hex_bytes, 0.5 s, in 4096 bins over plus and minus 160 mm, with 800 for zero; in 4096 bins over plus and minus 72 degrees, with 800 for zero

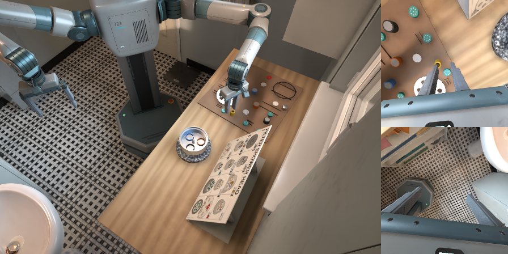R -566 837 643, 0 100 0, -94 0 -35, 128. L 188 1010 768, 0 100 0, -84 0 -54, 34. Base. Camera 1088, -1 84 55, 100 1 0

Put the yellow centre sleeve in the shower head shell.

8008008008008008000007D974F88C7FA801801BB0800800800
